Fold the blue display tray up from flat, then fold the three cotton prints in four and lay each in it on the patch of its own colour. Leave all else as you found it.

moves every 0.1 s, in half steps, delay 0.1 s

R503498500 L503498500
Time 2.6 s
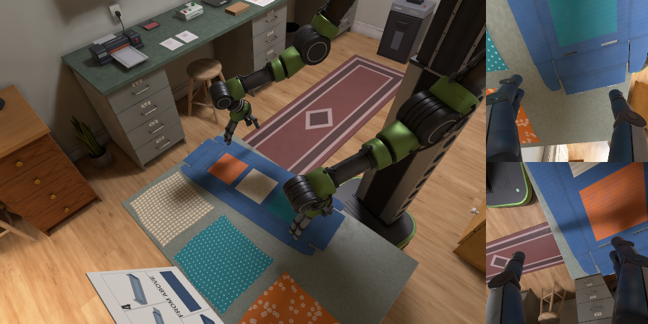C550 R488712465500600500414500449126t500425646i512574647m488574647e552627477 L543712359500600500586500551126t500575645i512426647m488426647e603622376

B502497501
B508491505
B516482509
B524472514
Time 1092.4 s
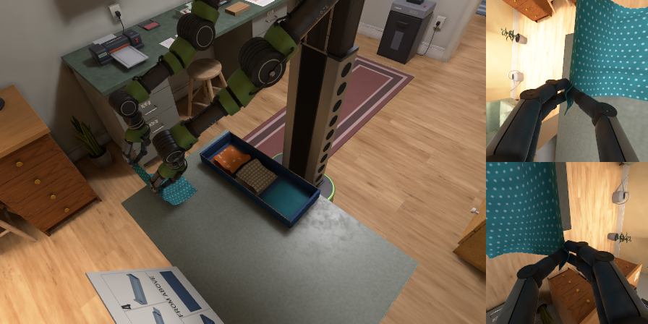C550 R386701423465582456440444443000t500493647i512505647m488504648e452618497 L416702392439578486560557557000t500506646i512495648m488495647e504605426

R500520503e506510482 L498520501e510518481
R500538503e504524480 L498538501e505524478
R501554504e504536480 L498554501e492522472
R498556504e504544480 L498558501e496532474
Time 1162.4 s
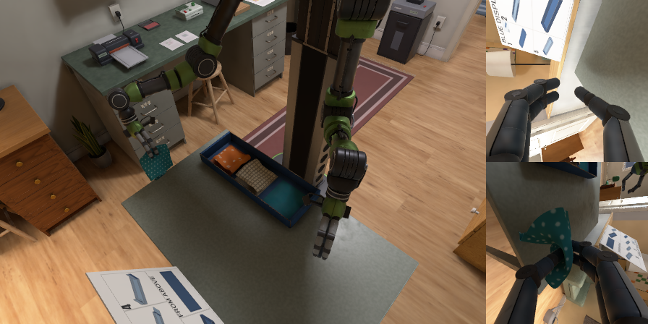C550 R402702435555551433533414461001t500491647i512509648m488509648e449652512 L539681323462542417517591538022t500520646i512481647m488481647e569670446

R498452504e512444487 L498450504e500440479
R497466503e510450487 L498464504e500446479
R497482503
hold
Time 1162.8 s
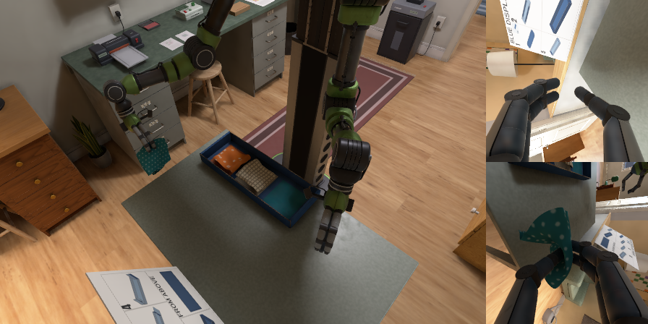C550 R402694435555551433533414461001t500491647i512509648m488509648e448643512 L539673323462542417517591538022t500520646i512481647m488481647e569662447

L497498503
R498500501
hold
hold
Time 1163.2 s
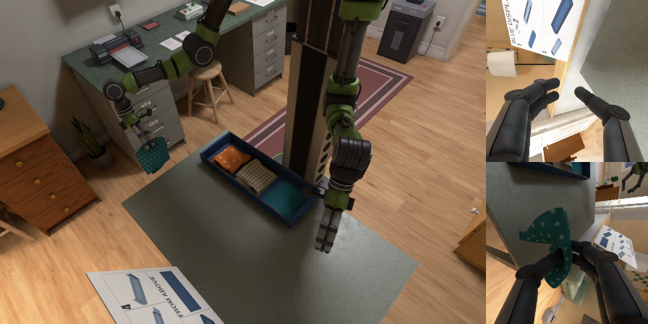C550 R401694435555551433533414461001t500491647i512509648m488509648e448643512 L539673323462542417517591538022t500520646i512481647m488481647e569661447

hold
hold
hold
L498500504
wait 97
R530500495499500498500
R560498491
R588498486497500497500
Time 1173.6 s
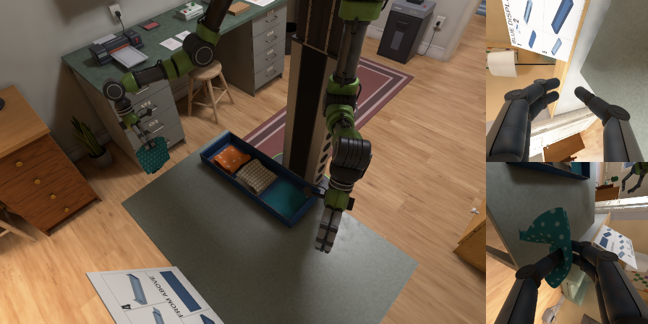C550 R405694434555550433532414461001t500491647i512509648m488509648e451645512 L539673323463542417517591538022t500520646i512481647m488481647e569661447

R596496484
R599496481496500495500
R598496482
R598498482496500495500
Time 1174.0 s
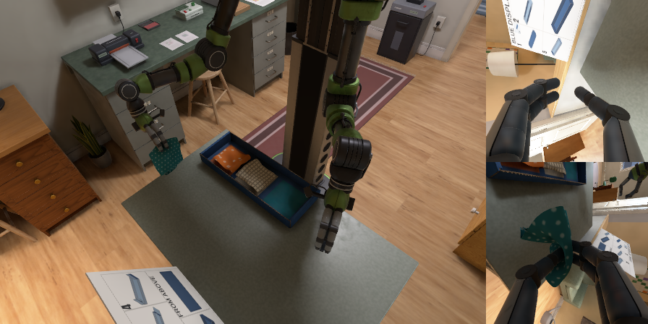C550 R419693431555549433531413462001t500491647i512509648m488509648e463652515 L539673323462542417517591538022t500520646i512481647m488481647e569661447

R598498482496498495500
R599496484
R599496484496498495500
R599496481
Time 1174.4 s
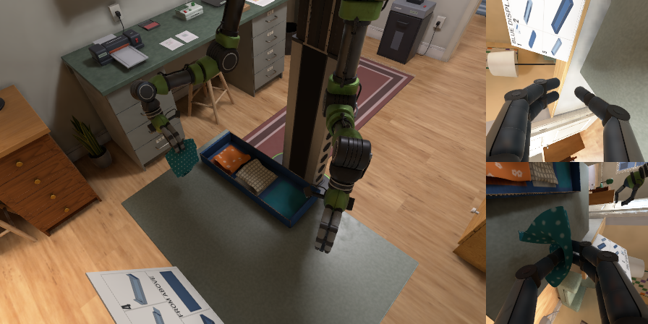C550 R435692428556547432530412463001t500491647i512509648m488509648e473656519 L539673323463542417517591538022t500520646i512481647m488481647e569661447

R598498480495500497500
R597500475
R596502474
R594504472497500497500
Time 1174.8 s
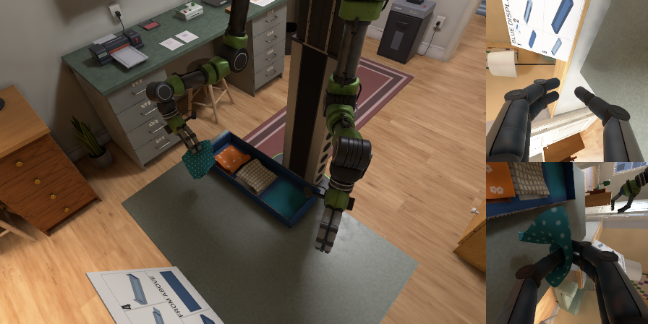C550 R451691424557545431529411465001t500491647i512509648m488509648e482659522 L539673323462542417517591538022t500520646i512481647m488481647e569661447

R594504472497500497500
R596504471497500497500
R596504471497500497500
R596504471
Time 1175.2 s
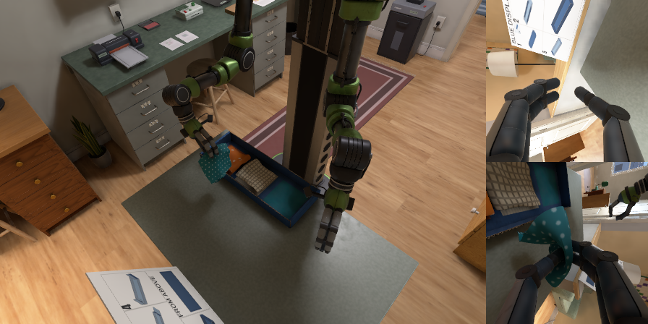C550 R466692418557544431528410466001t500491647i512509648m488509648e487660525 L539673323463542417517591538022t500520646i512481647m488481647e569661447

R594504472497500497500
R594504472496500498500
R594502472
R596504471497500497500
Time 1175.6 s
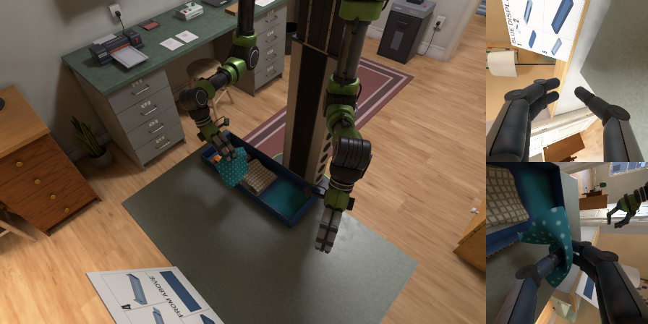C550 R481692413557543430527410467001t500491647i512509648m488509648e491661527 L539673323463542417517591538022t500520646i512481647m488481647e569661447

R596502471497500497500m500489496
R596504471497500497500
R594504472
R594504472497500497500
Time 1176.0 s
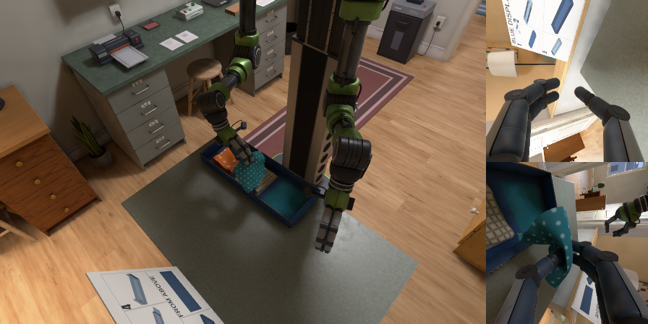C550 R497692408558541429526409468001t500491647i512509648m488509648e494661527 L539673323463542417517591538022t500520646i512481647m488481647e569661447

R594504472
R595502469496500498500
R593504468
R588504459
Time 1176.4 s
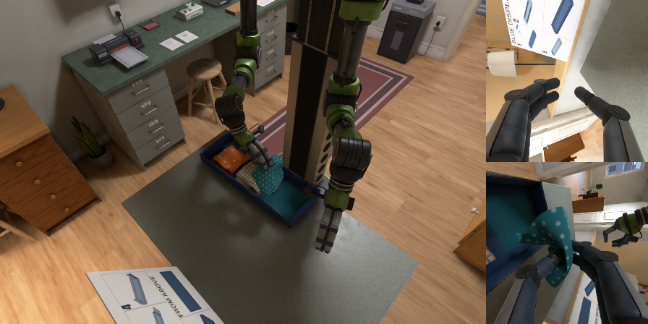C550 R514693402558540429525408469001t500491647i512509648m488509648e496661526 L539673323463542417517591538022t500520646i512481647m488481647e569661447

R584506450499500498500
R580506443
R577506440499500498500
R577506440
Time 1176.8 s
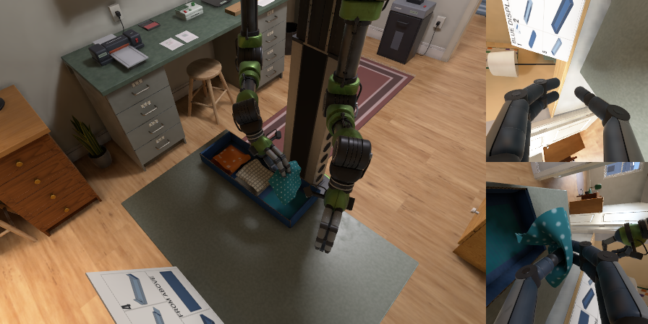C550 R526694394558539429524408470001t500491647i512509648m488509648e497659518 L539673323463542417517591538022t500520646i512481647m488481647e569661447

R579508441499498498500
R579506441
R574508442499500498500
R559514452
